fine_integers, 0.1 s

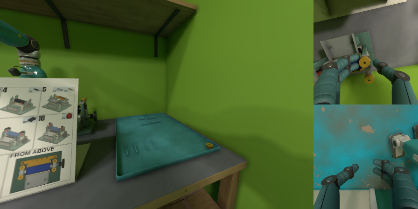R -83 -337 346, 0 0 -100, 34 94 0, 33, tips 0 -26 146, 12 24 147, -12 24 147. L 112 778 975, 0 0 -100, -80 59 0, 32, tips 0 25 146, 12 -24 146, -12 -24 147. Base. Head 46 11. Camera 170 67 1047, 68 70 -19, 72 -70 0
-8287,-33666,34649,5453,30929,-5,3273,0,-2553,14559,1152,2430,14659,-1151,2430,14658,11204,77824,97475,14164,-28041,-37,3214,0,2513,14568,1151,-2416,14625,-1151,-2407,14667,0,0,0,8012,1921

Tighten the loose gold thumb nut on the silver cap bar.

-8293,-33642,34668,5453,30927,-1,3319,0,-2580,14566,1151,2447,14706,-1151,2447,14706,11062,77821,97475,20730,-23597,-35,3227,0,2508,14573,1152,-2426,14619,-1151,-2368,14676,3,-2,-2,8012,1907
